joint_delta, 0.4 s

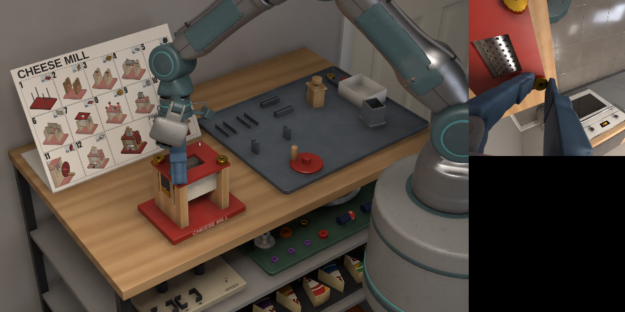R joints -43 39 96 23 54 -35, 380 436 158, -29 16 -94, -84 42 33, 23. Torso joints 269. Base. Camera -759 1073 1165, 67 -46 -59, -56 -83 1

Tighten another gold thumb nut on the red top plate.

R507500524532462556477 B500500500
